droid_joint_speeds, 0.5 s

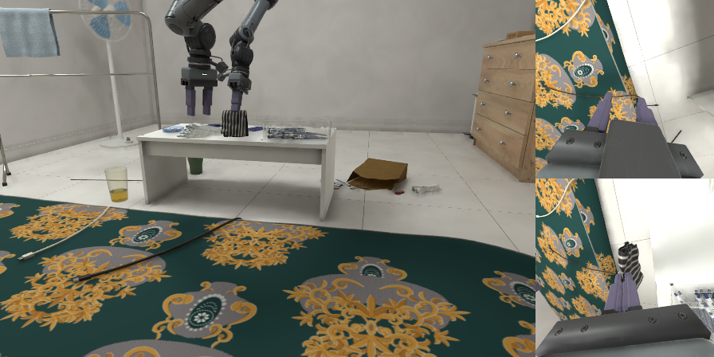R joints 58 30 -119 95 -24 -17 -39, 318 -56 436, 1 40 -91, -2 -91 -40, 4. L joints 4 42 -38 104 -65 -56 78, 316 241 462, 9 0 -100, -49 -87 -4, 44. Torso joints 208. Base. Camera -202 1237 584, 28 -91 -29, -96 -29 -1

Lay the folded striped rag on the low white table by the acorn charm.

[-0.15, -0.15, -0.03, -0.37, 0.10, 0.16, -0.15, 0.94, 0.00, 0.00, 0.00, 0.00, 0.00, 0.00, 0.00, 0.53, 0.000, 0.000, 0.000, 0.000]
